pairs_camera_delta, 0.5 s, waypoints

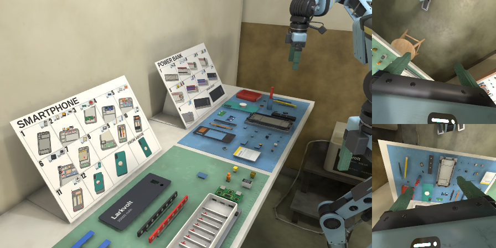R 432 -249 1197, 0 89 46, -18 46 -87, 110. L 346 116 590, 0 89 46, 8 46 -88, 110. Base. Camera 1418, 0 -89 -46

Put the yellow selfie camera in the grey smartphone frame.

R: position x=+0 y=+0 z=+0 | L: position x=+0 y=+0 z=+0 | base forward=+18 left=+54 turn_left=+0.0
